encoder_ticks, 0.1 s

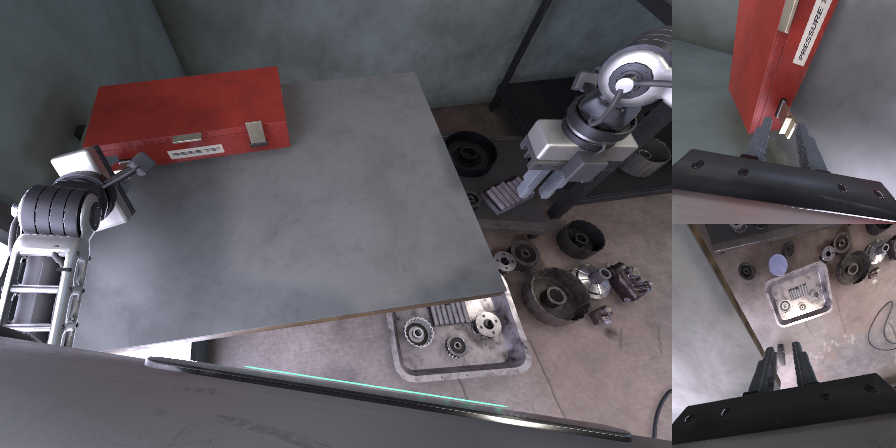R joints 90 52 -110 98 -93 70 -139, 448 -259 81, 0 0 -100, 12 -99 0, 24. L joints -18 15 18 120 -1 -55 -64, 407 431 53, 71 39 -59, -50 -30 -81, 34. Torso joints 460. Base. Head 8 60. Camera 106 9 496, 50 7 -87, 14 -99 0
3072,2637,800,3168,988,2848,461,24,1846,2216,2254,3413,2038,1417,1322,34,460,0,0,2048,2138,2731

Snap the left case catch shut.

3072,2637,800,3168,989,2848,461,24,1853,2220,2254,3420,2043,1401,1322,34,460,0,0,2048,2138,2731
